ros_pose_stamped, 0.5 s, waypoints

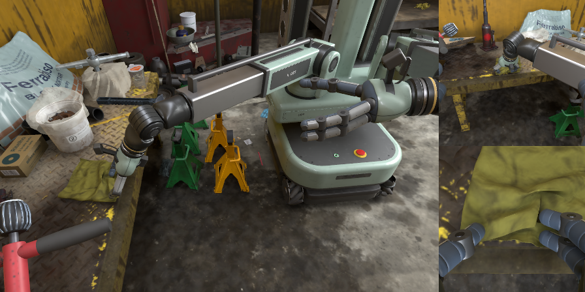R 434 -822 470, -2 -55 -83, -100 -5 6, 52, tips 0 -35 145, 12 34 146, -12 35 146. L 540 -370 759, -27 -95 -18, -96 28 0, 126, tips 0 75 145, 12 -74 147, -12 -74 147. Camera 916 -546 1024, -73 3 -68, 8 100 -4
right_pose: {position: {x: 0.4337, y: -0.8219, z: 0.4703}, orientation: {x: 0.702, y: -0.651, z: 0.187, w: 0.220}}
right_gripper: {position: 0.0525}
right_thumb: {thumb_x: 0.0000, thumb_y: -0.0352, thumb_z: 0.1452}
right_index: {index_x: 0.0115, index_y: 0.0341, index_z: 0.1463}
right_middle: {middle_x: -0.0115, middle_y: 0.0346, middle_z: 0.1463}
left_pose: {position: {x: 0.5404, y: -0.3698, z: 0.7593}, orientation: {x: 0.461, y: -0.613, z: 0.386, w: 0.513}}
left_gripper: {position: 0.1261}
left_thumb: {thumb_x: 0.0000, thumb_y: 0.0751, thumb_z: 0.1455}
left_index: {index_x: 0.0115, index_y: -0.0741, index_z: 0.1465}
left_middle: {middle_x: -0.0115, middle_y: -0.0741, middle_z: 0.1465}

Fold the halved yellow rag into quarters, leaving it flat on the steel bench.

right_pose: {position: {x: 0.4332, y: -0.8213, z: 0.4660}, orientation: {x: 0.702, y: -0.651, z: 0.187, w: 0.219}}
right_gripper: {position: 0.0703}
right_thumb: {thumb_x: 0.0000, thumb_y: -0.0355, thumb_z: 0.1452}
right_index: {index_x: 0.0115, index_y: 0.0511, index_z: 0.1463}
right_middle: {middle_x: -0.0115, middle_y: 0.0534, middle_z: 0.1460}
